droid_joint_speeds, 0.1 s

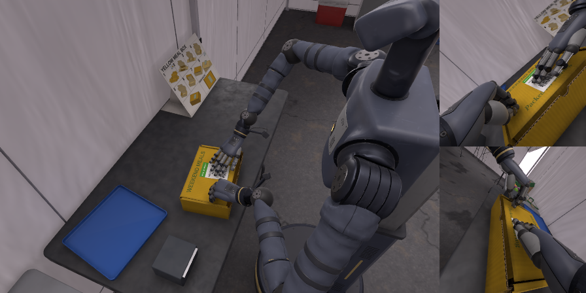R joints 73 42 -123 94 -21 6 85, 458 -103 810, 7 19 -98, 31 93 20, 29, tips 56 104 74, 27 142 98, 12 153 102, -15 144 99, -40 123 85. L joints 13 36 -63 116 151 58 -108, 447 80 854, 41 -8 -91, -89 18 -42, 0, tips 14 -48 122, 21 -54 126, 4 -52 125, -12 -51 122, -27 -53 109. Torso joints 779. Base. Camera 218 621 1759, 25 -63 -73, -94 -34 -3

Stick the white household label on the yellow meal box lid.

[0.00, -0.21, 0.09, -0.43, 0.08, 0.27, 0.04, 0.86, 0.000, 0.000, 0.000, 0.000, 0.000, 0.000, 0.000, 0.000, 0.000, -0.010, 0.009, -0.009, 0.000, 0.000, 0.000, 0.00, 0.00, 0.00, 0.00, 0.00, 0.00, 0.00, 1.00, 0.000, 0.000, 0.000, 0.000, 0.000, 0.000, 0.000, 0.000, 0.000, 0.000, 0.000, 0.000, 0.000, 0.000, 0.000, 0.000, 0.000, 0.000, 0.00]
